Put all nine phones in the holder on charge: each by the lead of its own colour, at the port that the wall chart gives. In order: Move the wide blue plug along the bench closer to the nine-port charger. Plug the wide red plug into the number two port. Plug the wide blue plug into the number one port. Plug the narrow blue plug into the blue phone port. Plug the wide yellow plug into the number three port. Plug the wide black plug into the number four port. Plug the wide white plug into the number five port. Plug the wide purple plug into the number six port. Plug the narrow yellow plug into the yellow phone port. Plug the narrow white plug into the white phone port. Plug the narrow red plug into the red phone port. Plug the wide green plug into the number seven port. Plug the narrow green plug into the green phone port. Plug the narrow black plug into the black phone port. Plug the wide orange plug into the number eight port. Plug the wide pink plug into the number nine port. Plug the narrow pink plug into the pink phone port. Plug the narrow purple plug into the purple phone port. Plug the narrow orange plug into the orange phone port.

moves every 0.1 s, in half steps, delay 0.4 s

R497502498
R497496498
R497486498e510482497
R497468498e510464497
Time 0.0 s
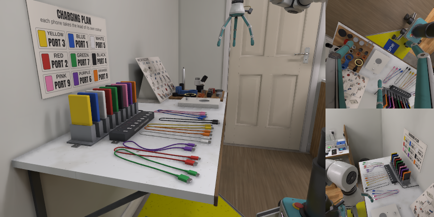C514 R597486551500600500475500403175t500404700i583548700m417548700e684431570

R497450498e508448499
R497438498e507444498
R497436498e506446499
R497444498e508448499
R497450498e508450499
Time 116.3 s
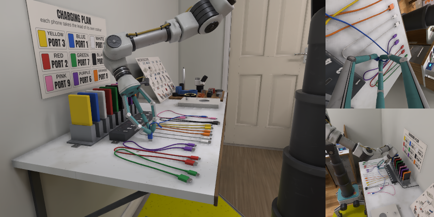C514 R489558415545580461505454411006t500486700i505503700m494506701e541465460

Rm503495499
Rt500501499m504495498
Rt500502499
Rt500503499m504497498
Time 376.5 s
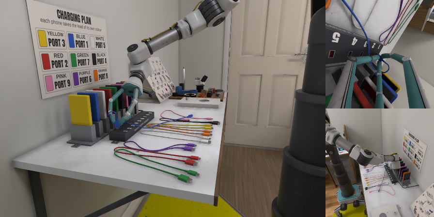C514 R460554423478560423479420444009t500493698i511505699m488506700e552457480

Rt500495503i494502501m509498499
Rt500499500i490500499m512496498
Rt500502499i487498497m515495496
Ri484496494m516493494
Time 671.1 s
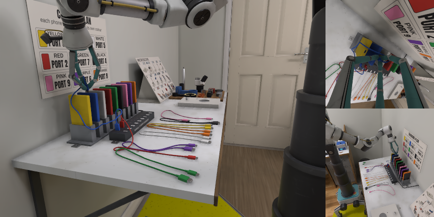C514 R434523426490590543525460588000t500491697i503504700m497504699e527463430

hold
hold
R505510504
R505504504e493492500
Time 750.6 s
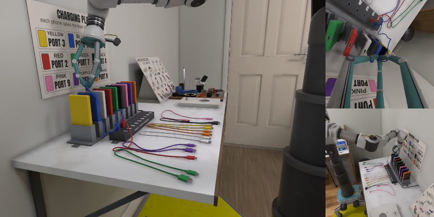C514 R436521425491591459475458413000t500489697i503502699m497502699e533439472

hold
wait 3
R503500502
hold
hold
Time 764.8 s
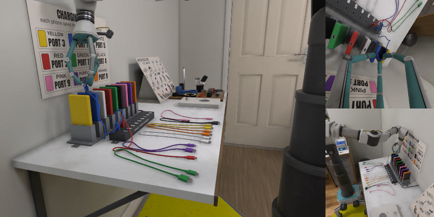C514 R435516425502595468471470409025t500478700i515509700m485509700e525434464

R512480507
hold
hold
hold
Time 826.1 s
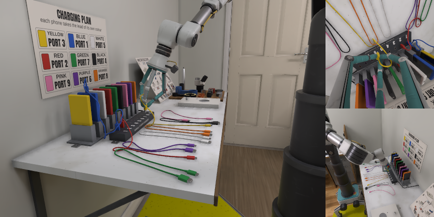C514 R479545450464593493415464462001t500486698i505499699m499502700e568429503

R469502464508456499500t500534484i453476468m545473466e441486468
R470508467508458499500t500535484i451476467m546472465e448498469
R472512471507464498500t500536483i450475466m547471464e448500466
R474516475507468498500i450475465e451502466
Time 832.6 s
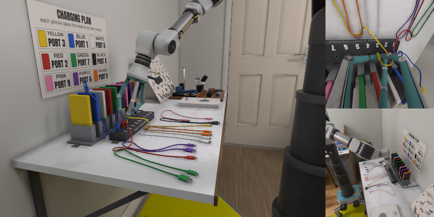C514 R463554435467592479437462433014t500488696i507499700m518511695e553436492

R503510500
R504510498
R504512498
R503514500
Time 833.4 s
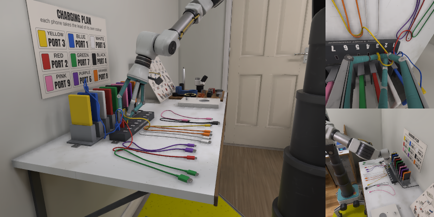C514 R463554435467592479437462433014t500488696i507499700m518511695e553437492

R501516498
R503518500
hold
R503518500
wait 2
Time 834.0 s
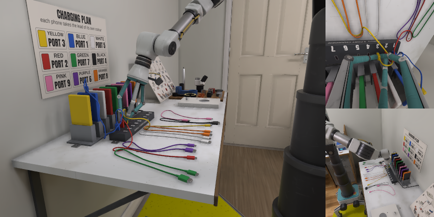C514 R463555435467592479437462433014t500488696i507499700m519511695e553437492

R500520500
hold
R501522498
R503524500
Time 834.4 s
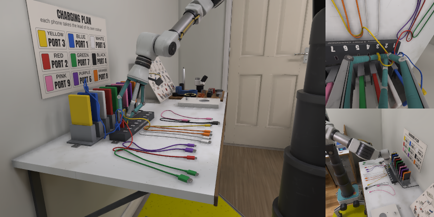C514 R463555435466592479437461433014t500489695i507500700m519511695e553437492

hold
hold
R504518498
hold
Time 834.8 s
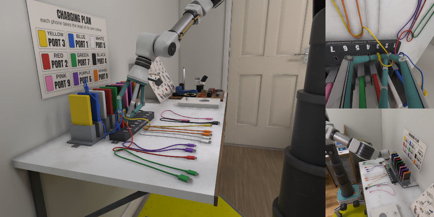C514 R463556435467592479437462432014t500489695i506500700m519511695e553438491

R504520498
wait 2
R504514498
R503510500
R503506500
R504502501
R504498501e494494498
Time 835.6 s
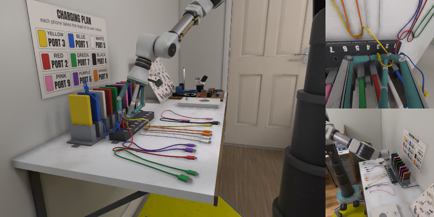C514 R463556435466592479437462432014t500489695i506500700m519511695e553438491

R504496501e490490497
Re494494498
hold
hold
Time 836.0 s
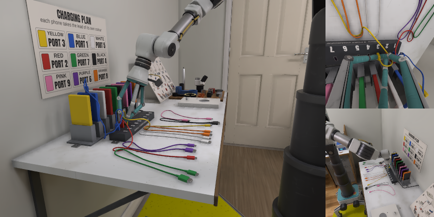C514 R463556435467592479437462432014t500488696i506499700m519511695e553438491

hold
R504500501
R504504501
hold
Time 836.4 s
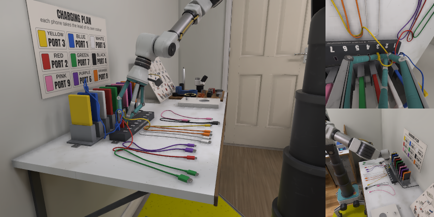C514 R463556435467592479437462433014t500488696i506499700m520511695e553437491

hold
Rt500531489m501479493
R502504501t500524492i467484482m481491502
Rm481491502
R500504500i470480483m479492502
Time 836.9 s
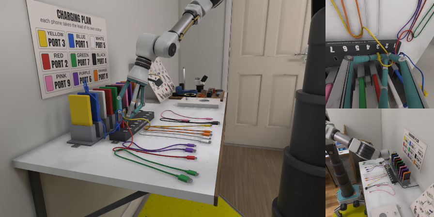C514 R463556435467592479437462433014t500488696i506499700m520511695e553437491

Rt500520493i469477481m482497501
Rm483500501
Rm482498500
hold
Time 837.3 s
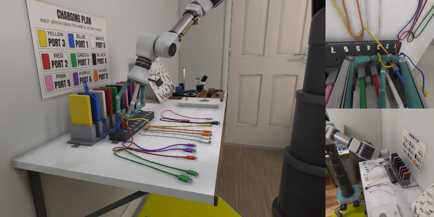C514 R464556436467592479437462433005t500491696i505504701m495510699e553437491

hold
hold
hold
Rt500488500i512507500m511501500
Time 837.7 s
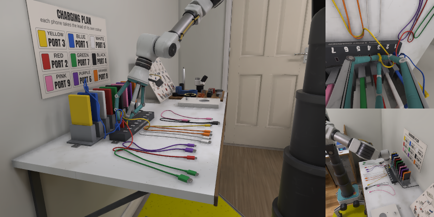C514 R464556436467592479437462432014t500492696i504505701m475508699e553437491

Ri510506499
Rt500487500i510506498
Rt500493501i507504500
Rt500500502i505502502
Rt500504502i505502504
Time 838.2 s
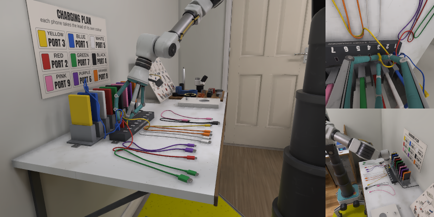C514 R463556435467592479437462433020t500483695i511508700m483509699e552437491

Ri502501504
Ri501502504
Ri499502502
Ri499503500
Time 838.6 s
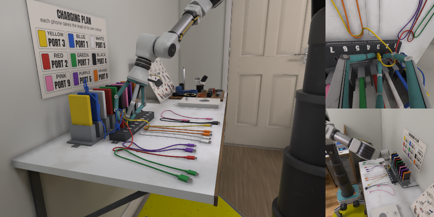C514 R463556436467592479437462433023t500481698i515509701m485509699e553437491

Ri498504497
Ri501506496
Ri504505497
Ri505503498
Ri507501501
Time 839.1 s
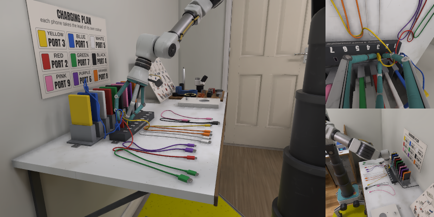C514 R463556435467592479437462433021t500482698i511510700m485509699e553437491

R503496500i507499504
R503486500i501495504
R503474500i496494503
R503468502i494497502
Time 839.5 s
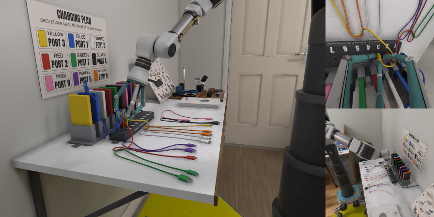C514 R463556436467592479437462433023t500482698i515510697m485509699e553437491

R505462504t500498501i499502500
R508454506t500497501i502504498
R511444508t500497501
R512438511t500498501
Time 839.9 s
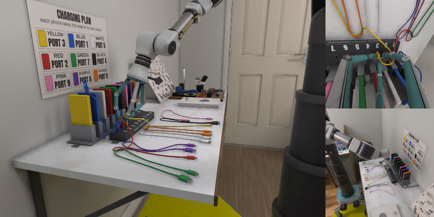C514 R463553435466592479437461433020t500482698i513505702m485509699e553435493

R514444511e508462516
R510462507e503472510
Re494484501
hold
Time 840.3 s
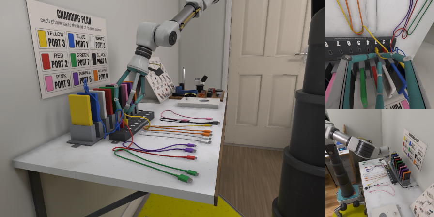C514 R464544436466592479437462433024t500478699i515508700m485509699e556430496

hold
hold
Rt500513500
hold
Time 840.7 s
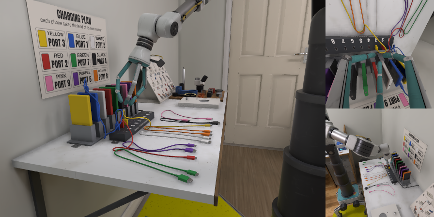C514 R465539437467592479437462433025t500478699i515509700m485509699e557427498

Rt500514499
hold
hold
Rt500501500
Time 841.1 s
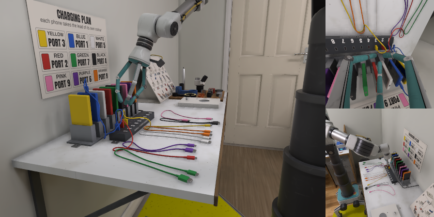C514 R465539437467592479437462433017t500490699i515509700m485509699e557427497

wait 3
R524498511502510487500
R544494521505520476500
R562492527507528468500
R568494529508530463500
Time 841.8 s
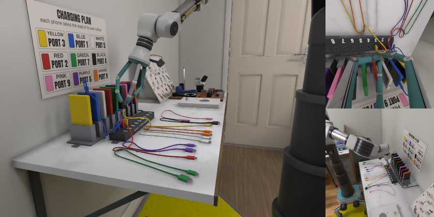C514 R465539437467592479437462433013t500496699i515509700m485509699e557427497

R568494529508530463500
R567496527508530463500
R570500527508530463500
R572502527508530463500e483486492
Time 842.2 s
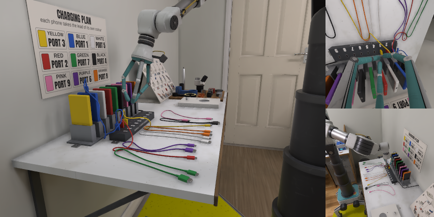C514 R474538442479597486423475441013t500496699i515509700m485509699e557423498

R576506525508530463500e482488491
R578510523508530463500
R580514523509528462500
R583518522506528462500
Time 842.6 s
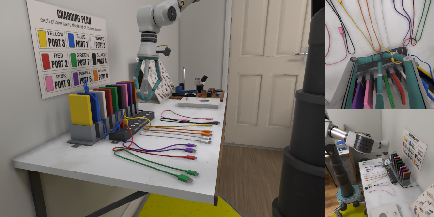C514 R489538447501600492409498458013t500496699i515509700m485509699e556420498

R586520522506530462500
R586522522508530463500
R586522522508530463500e487510490
R586522522508530463500e487510490
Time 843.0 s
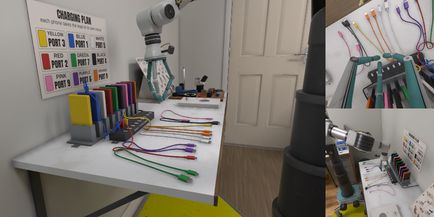C514 R502539450519598494405517472013t500496699i515509700m485509699e555419498

R586522522508530463500e493516492
R589526521508530463500
R593532519508528463500
R594538518506526465500
